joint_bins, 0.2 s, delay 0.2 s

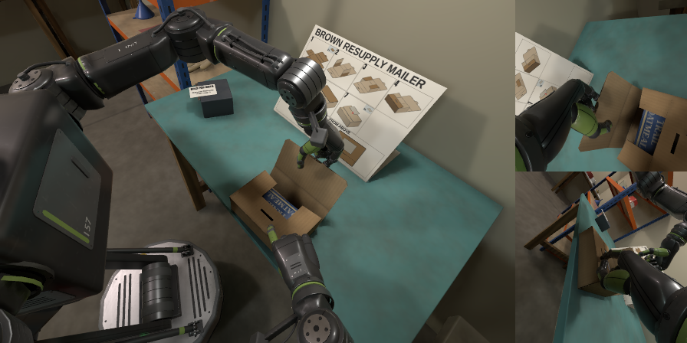R joints 69 62 -79 104 130 -44 -87, 457 -140 49, 31 38 -87, -17 93 34, 0, tips 33 78 94, 29 110 121, 6 40 64, -10 38 59, -22 38 54. L joints 103 16 -95 77 83 -76 53, 562 15 140, -21 3 -98, -96 17 21, 24, tips 15 -20 124, 15 -73 125, 6 -44 74, -10 -40 66, -21 -39 59. Torso joints 355. Base. Camera 327 -287 591, 18 57 -80, 96 -27 3

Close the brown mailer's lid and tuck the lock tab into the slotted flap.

128 128 128 128 128 128 128 0 128 128 128 128 127 128 128 128 128 128 128 128 128 128 128 129 133 132 149 129 128 131 57 128 128 128 128 128 128 128 128 128 128 128 128 128 128 128 128 128 128 128
